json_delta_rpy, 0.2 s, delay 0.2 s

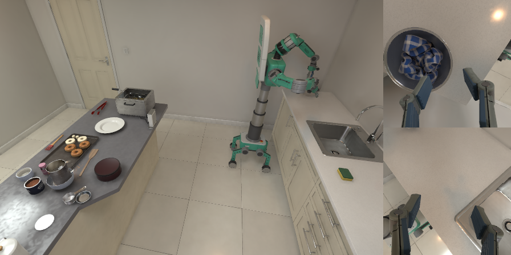R 398 -251 283, 43 50 -75, 65 -75 -13, 77. L 528 303 253, 5 -7 -100, -79 -62 1, 51. Base. Camera -424 -2171 1107, -15 80 -58, 98 19 1

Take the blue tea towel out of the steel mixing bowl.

{"right": {"position": {"x": 6.0, "y": 9.6, "z": -6.4}, "rotation": {"roll": 2.8, "pitch": -4.9, "yaw": 5.0}, "grip": 0.62}, "left": {"position": {"x": 8.1, "y": 5.1, "z": -25.2}, "rotation": {"roll": 0.0, "pitch": -0.1, "yaw": -6.3}}}
